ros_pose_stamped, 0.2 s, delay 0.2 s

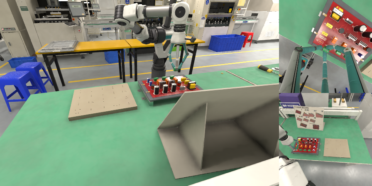R 657 -209 86, 0 7 -100, -4 -100 -7, 15, tips 0 -19 199, 11 2 199, -11 3 200. Base. Camera 1342 -657 398, -81 26 -53, 30 95 0
pose: {position: {x: 0.6573, y: -0.2091, z: 0.0859}, orientation: {x: -0.999, y: 0.020, z: 0.000, w: 0.033}}
gripper: {position: 0.0152}
thumb: {thumb_x: 0.0000, thumb_y: -0.0195, thumb_z: 0.1995}
index: {index_x: 0.0111, index_y: 0.0024, index_z: 0.1994}
middle: {middle_x: -0.0108, middle_y: 0.0029, middle_z: 0.1996}
base: {forward: 0.0000, left: 0.0000, turn_left: 0.000}

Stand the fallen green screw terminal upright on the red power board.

pose: {position: {x: 0.6567, y: -0.1764, z: 0.0502}, orientation: {x: -0.999, y: 0.020, z: 0.002, w: 0.040}}
gripper: {position: 0.0006}
thumb: {thumb_x: 0.0000, thumb_y: -0.0199, thumb_z: 0.2002}
index: {index_x: -0.0016, index_y: 0.0007, index_z: 0.1954}
middle: {middle_x: 0.0021, middle_y: 0.0012, middle_z: 0.1955}
